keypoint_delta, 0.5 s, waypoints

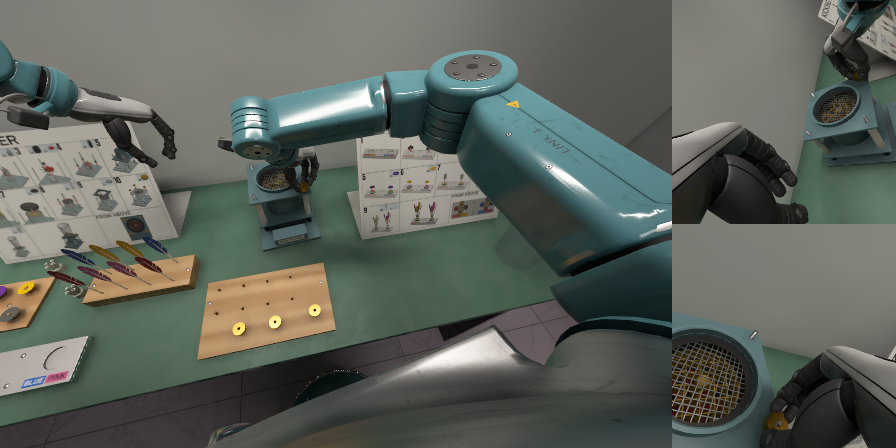R -82 374 409, 0 100 0, 49 0 87, 17, tips 15 29 124, 21 60 125, 4 61 125. L -357 278 383, 0 100 0, -57 0 -82, 19, tips 15 -30 125, 21 -64 126, 4 -64 125. Base. Head -19 53. Camera 531, 0 80 60, 100 0 0

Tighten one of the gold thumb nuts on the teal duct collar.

R500501499501500519500500481t502514496i500490496m500494498 L499500500499500496504499504t500500500i500500500m500500500 B500500500 E501500
